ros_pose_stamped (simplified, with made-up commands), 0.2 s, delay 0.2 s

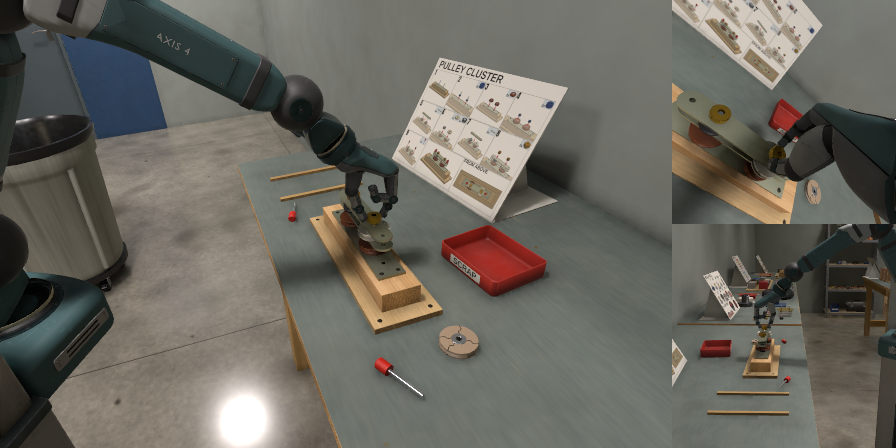R 325 -507 134, 0 0 -100, 44 -90 0, 11, tips 15 28 124, 16 64 125, 7 45 69. Base. Camera -323 -593 505, 84 20 -51, 19 -98 -7
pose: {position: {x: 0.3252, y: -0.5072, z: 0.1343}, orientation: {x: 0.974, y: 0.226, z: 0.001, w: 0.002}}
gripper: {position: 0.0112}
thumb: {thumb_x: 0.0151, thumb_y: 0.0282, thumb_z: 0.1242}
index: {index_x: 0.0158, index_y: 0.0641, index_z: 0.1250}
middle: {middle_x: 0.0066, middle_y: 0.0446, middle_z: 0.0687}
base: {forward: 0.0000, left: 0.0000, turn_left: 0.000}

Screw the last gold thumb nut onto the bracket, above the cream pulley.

pose: {position: {x: 0.3254, y: -0.5065, z: 0.1350}, orientation: {x: 0.974, y: 0.225, z: 0.000, w: 0.002}}
gripper: {position: 0.0143}
thumb: {thumb_x: 0.0043, thumb_y: 0.0276, thumb_z: 0.1237}
index: {index_x: 0.0268, index_y: 0.0655, index_z: 0.1250}
middle: {middle_x: 0.0065, middle_y: 0.0446, middle_z: 0.0680}
